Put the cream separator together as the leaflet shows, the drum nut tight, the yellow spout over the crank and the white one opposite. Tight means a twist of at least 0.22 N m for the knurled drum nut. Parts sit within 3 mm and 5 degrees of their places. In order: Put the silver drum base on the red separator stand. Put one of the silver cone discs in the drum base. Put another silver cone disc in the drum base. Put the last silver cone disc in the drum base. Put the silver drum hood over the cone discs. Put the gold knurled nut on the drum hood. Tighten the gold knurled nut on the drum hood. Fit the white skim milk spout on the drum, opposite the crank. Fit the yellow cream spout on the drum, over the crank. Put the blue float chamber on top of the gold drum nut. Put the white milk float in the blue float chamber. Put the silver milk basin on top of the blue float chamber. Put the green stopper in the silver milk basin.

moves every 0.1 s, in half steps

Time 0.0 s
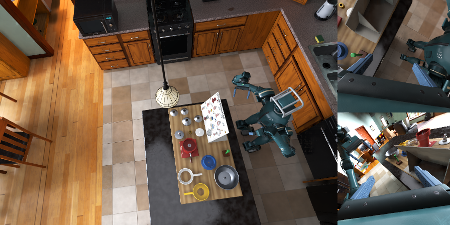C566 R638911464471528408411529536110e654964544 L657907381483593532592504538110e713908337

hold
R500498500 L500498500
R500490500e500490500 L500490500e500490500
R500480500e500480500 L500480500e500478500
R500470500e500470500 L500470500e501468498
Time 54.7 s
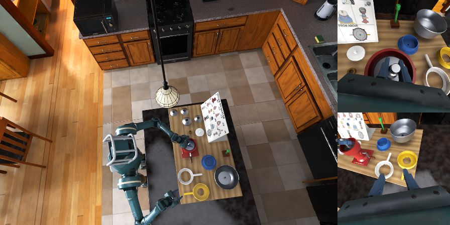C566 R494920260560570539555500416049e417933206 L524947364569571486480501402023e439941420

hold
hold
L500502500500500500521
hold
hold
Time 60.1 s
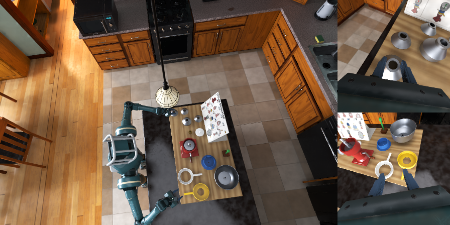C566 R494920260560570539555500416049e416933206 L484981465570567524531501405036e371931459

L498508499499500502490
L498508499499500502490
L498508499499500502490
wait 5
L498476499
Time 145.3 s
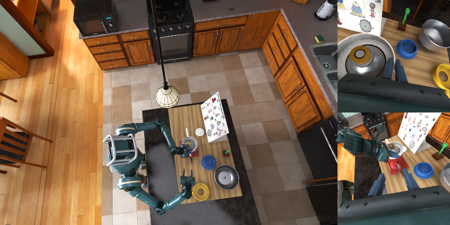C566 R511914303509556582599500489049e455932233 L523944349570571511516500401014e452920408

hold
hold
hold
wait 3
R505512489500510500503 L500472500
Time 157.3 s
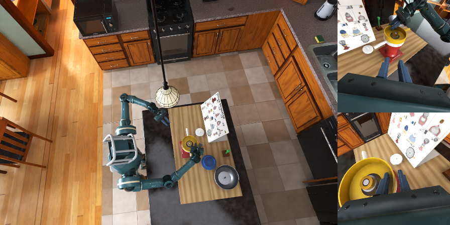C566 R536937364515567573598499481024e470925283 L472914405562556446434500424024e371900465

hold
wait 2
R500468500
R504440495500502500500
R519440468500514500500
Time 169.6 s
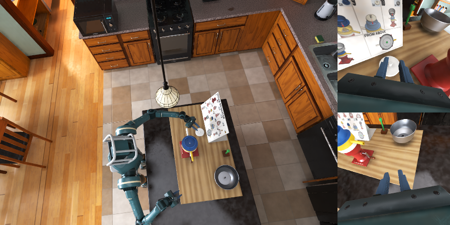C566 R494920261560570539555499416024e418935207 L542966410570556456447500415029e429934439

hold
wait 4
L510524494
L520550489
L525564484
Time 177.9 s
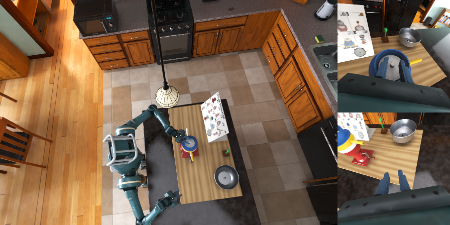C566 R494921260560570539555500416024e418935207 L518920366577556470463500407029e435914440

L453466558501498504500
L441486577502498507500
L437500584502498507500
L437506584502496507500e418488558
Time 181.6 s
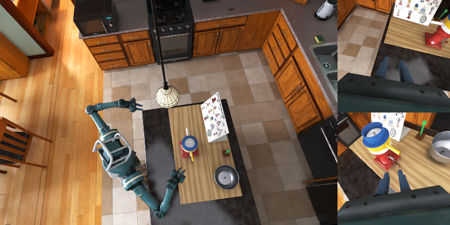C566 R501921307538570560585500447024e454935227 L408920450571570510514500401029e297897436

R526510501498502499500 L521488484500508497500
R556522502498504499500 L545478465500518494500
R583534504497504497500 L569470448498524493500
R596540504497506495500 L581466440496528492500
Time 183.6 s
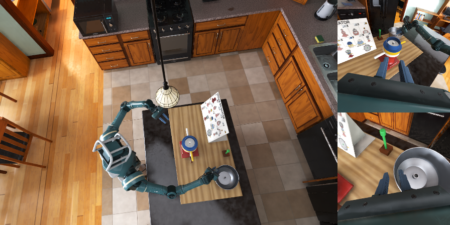C566 R576951310555570546574486434027e477931263 L470892403568550446438500422029e373907447

hold
L500500500
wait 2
R508524506
R515548510
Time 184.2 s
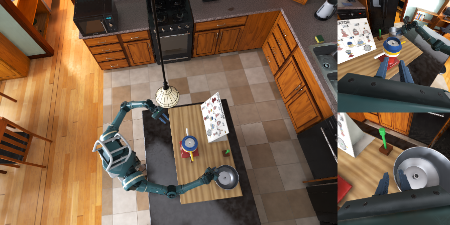C566 R577955311555570546574486434027e477931264 L470892403568550446438500422029e373907447

R515554513
R512544510
R511538509
R509536508
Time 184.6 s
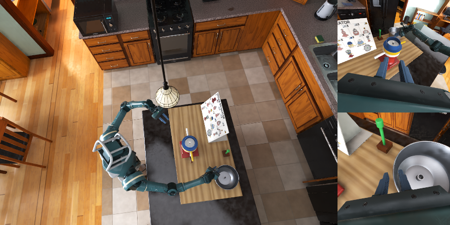C566 R580964313555570546574486434027e477932269 L470892403568550446438500422029e373907447

R509534508
R509532508
R506520505
hold
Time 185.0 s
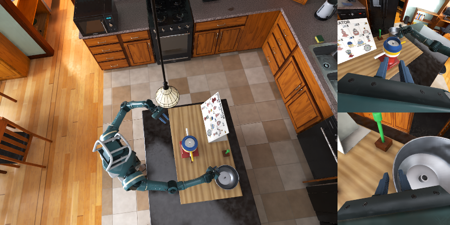C566 R581969314555570546574486434027e478932273 L470892403568550446438500422029e373907447

hold
R500498500500500500473
hold
R500500500
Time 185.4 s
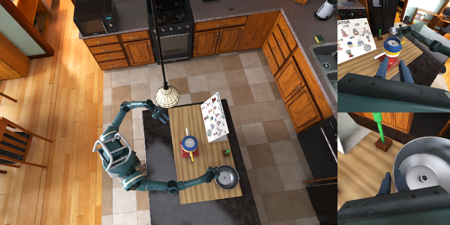C566 R581969314555570546574486434011e478932273 L470892403568550446438500422029e373907447

hold
hold
hold
hold
hold
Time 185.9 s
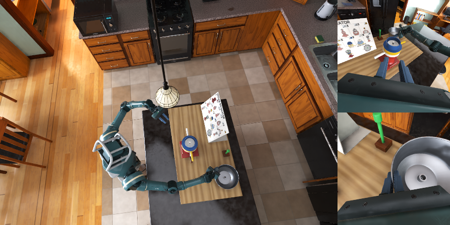C566 R581969314555569546574485434006e478932272 L470892403568550446438500422029e373907447

R500484500
R500464500
R500442500
R500434500
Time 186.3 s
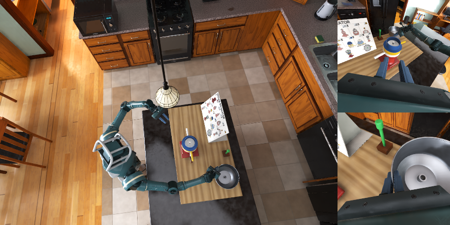C566 R581963314554570546574487434005e479930272 L470892403568550446438500422029e373907447

R501442498
R501460498
R500480500
hold
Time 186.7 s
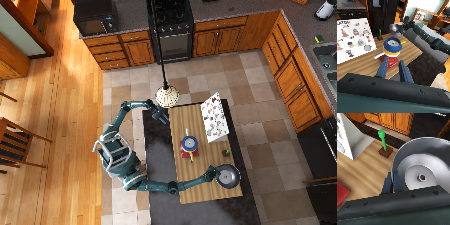C566 R581955314554570547574487434005e479927270 L470892403568550446438500422029e373907447

hold
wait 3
R501498498498500496500
hold
R501496498
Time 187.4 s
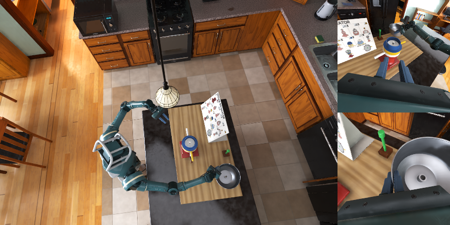C566 R581955314555570546574486434005e479928270 L470892403568550446438500422029e373907447

hold
hold
R480480517498498499500e495514496
R459458533
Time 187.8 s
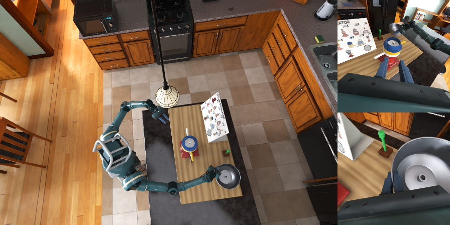C566 R580953315554570547574486434005e479928270 L470892403568550446438500422029e373907447

R440440549498496499500
R431432554498494499500
R427428562498492499500
R427428559498494499500
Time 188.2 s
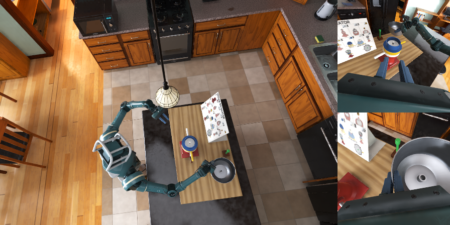C566 R567940326553570548576486436005e477931266 L470892403568550446438500422029e372907447

R425426562500494500500
R425426562500494497500
R426426563500494497500e508490525
R427424562498494499500e510486535
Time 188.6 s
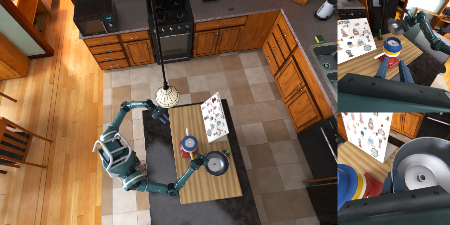C566 R552926338552570549578485439005e478930268 L470892403568550446438500422029e373906447

R426424563500494500500
R426426560498494499500
R425426562500494497500
R425428562500494497500
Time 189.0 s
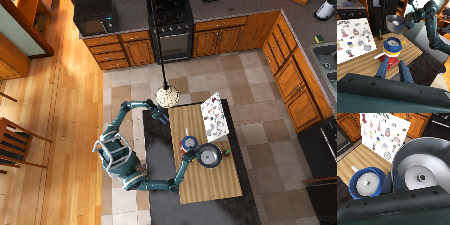C566 R536910351550570551580486441005e481924277 L470892403568550446438500422029e373907447

R422438565498494499500
R419448568498494499500
R415460570500494497500
R412472570500494497500e500476544
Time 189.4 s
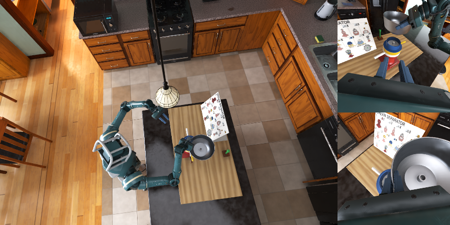C566 R519900364548570553582486444005e482918288 L470892403568550446438500422029e373907447

R411488572498494499500e498478540
R414500571498494499500e499474533
R430510559498494499500e497486529
R448510540e496494523
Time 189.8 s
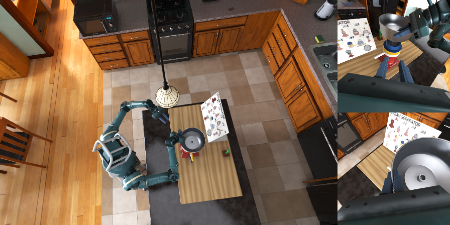C566 R502899378546570554584486447005e481914295 L470892403568550446438500422029e372907447

R472506521
hold
hold
hold
hold
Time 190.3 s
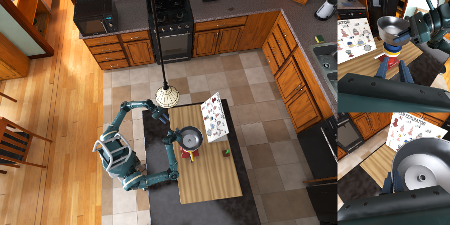C566 R499900381545570555584486448005e481914297 L470892403568550446438500422029e373907447

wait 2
R498508496500500497500
R497518495501500496500
R498520496
R498514499
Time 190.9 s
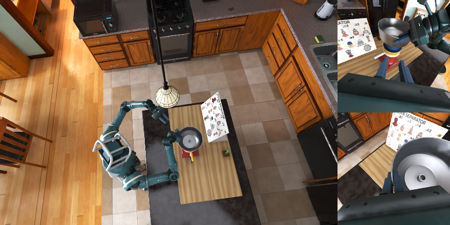C566 R499903380546569556584485448005e481916296 L470892403568550446438500422029e373907447

R500512500
R500512500
R500510500
hold
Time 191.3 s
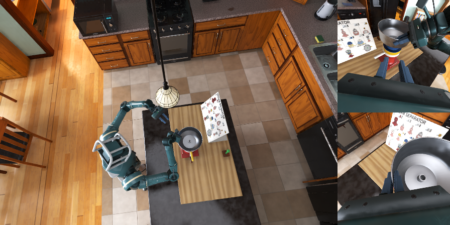C566 R498904381547569555584484448005e481917295 L470892403568550446438500422029e372907447

hold
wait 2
R504500498
R504492498
R501486498
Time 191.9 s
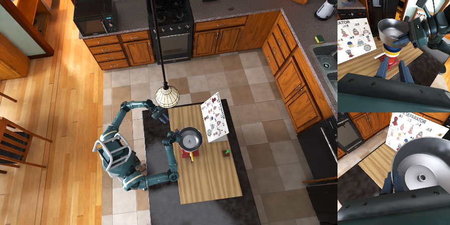C566 R499904381546569555584485448005e481917295 L470892403568550446438500422029e373907447

R498482499
R497486500
R500492500
hold
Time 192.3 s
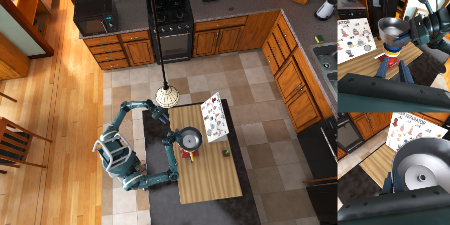C566 R498902381546569555584486448005e481915296 L470892403568550446438500422029e373907447

hold
hold
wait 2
R501506498497500497500
R504514498
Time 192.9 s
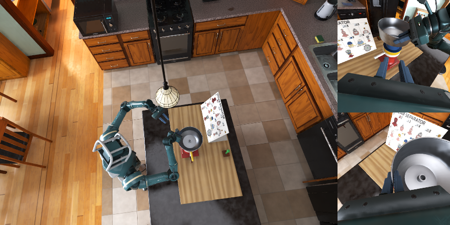C566 R499902380546569555584485448005e481915296 L470892403568550446438500422029e373907447

R504518498
R501514498
R498508499
hold
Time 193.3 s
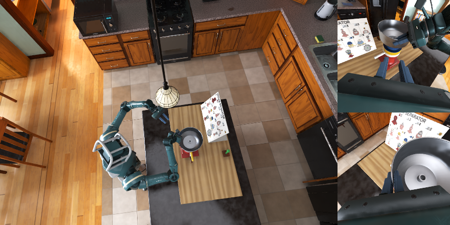C566 R499906380546570555584485448005e481917295 L470892403568550446438500422029e373907447

hold
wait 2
R500500500500500500519
hold
hold
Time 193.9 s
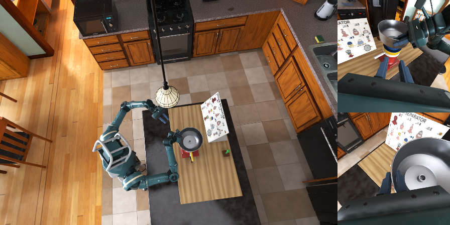C566 R499906380546570555584485448019e481917295 L470892403568550446438500422029e373907447

hold
hold
hold
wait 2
R496470502 L479504509500492503500
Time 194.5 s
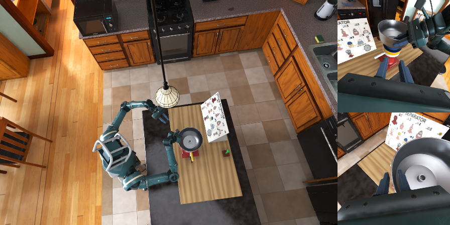C566 R499906380546570555584485448024e481917295 L470892403568550446438500421029e373907447

R490442499 L455510517502482504500
R480432478e509446489 L431516526502472507500
R474444447503502503500e514444452 L420520530502468507500
R473468414505504504500e515458413 L417522530501466508500
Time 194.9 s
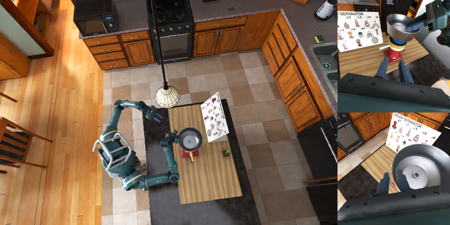C566 R495893373546569555584486447024e482908292 L456896408575554462455499411029e358906451

R470496399506504505500e509488396 L417524530502466510500
R468516395506504505500e501498381 L416522532502466510500
R470528396505504507500e491504377 L416522532502466510500
R470530396505504507500 L413520532502466510500
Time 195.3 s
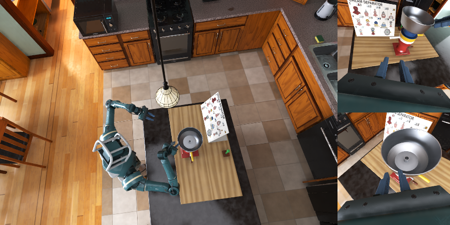C566 R490896354546568557583490444024e483906269 L440900414578558479476497403029e338904452

R470532396506504505500 L413520532504466508500
R468534395506504505500 L413524532502464510500
R470534396505504507500 L415522533502464510500
R473530404503504505500 L422520528501468508500
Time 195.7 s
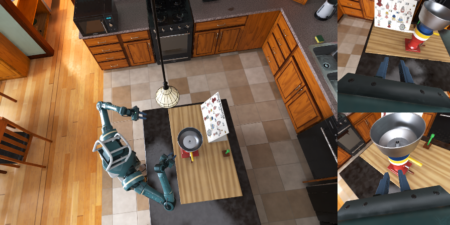C566 R483902333545567559581496442024e474910243 L422904420578563501502498400029e318901448

R475528411503504505500 L426518526502472507500
R476524425503502505500 L437516523502476507500
R480520439 L448512519500480506500
R487510463502500501500 L468508513499488504500
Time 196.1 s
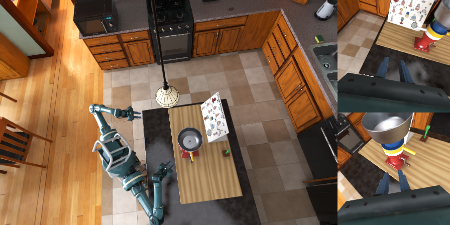C566 R478907316545567559580499440024e451899215 L407907425573566516521500402029e303899441

R496504483
L500502503
L503502500502500501500
hold
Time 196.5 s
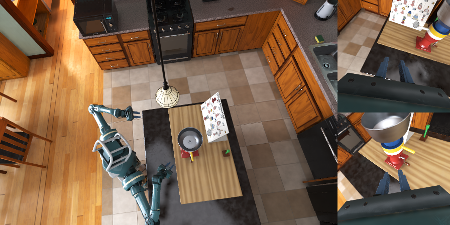C566 R478908315544567559580500440024e444894211 L407908425572567517522500402029e301899440

hold
hold
B500501500
B501503502
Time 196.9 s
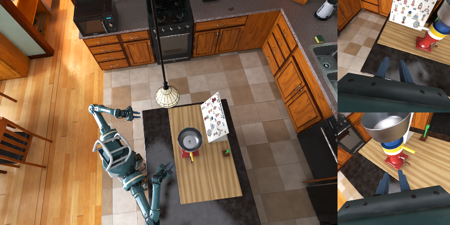C566 R478908315544567559580500440024e444894211 L407908425572567517522500402029e301899440

B501506505
B501509509
B502511511
B502514514
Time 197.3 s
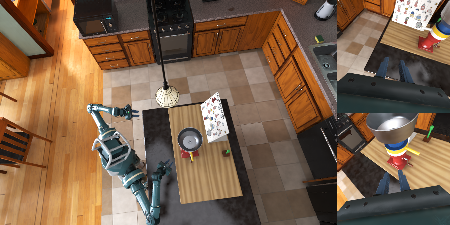C566 R476908322543567561582500442024e445894216 L402908430572567519525500403029e298899441

B503517516
B503520519
B503523521
B503525523
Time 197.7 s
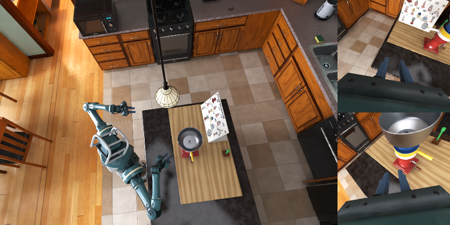C566 R473908334540567563584500446024e447894228 L394908439571567522529500404029e288899445

B504527525
B504529528
B504531530
B504533531
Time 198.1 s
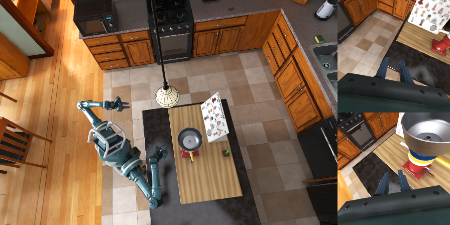C566 R466908356534567566589500454024e449894246 L377908453569567528538500407029e273899449

B505536533
B505537534
B505538536
B505539537
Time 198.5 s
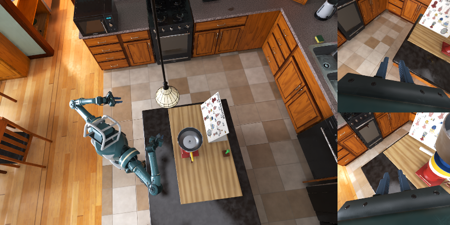C566 R456908377528567569593500462024e449894268 L359908466566567534546500411029e254899454

B505540538
B505541539
B505541539
B506541539
